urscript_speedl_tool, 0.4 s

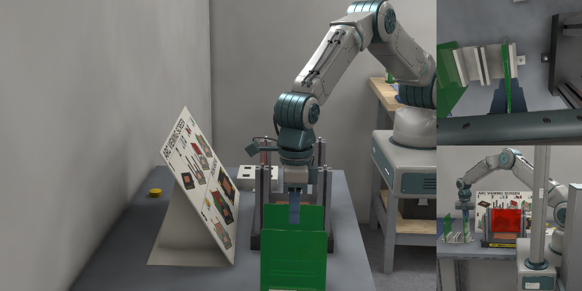R 148 483 1055, 0 100 0, 12 0 99, 4. Base. Camera 619, 0 30 96, 100 2 0

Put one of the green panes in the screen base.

speedl(in_tool([0.000, -0.001, -0.055, 0.00, 0.00, 0.00]), a=5)
rq_move(255)
set_base([0.000, 0.000, 0.000])
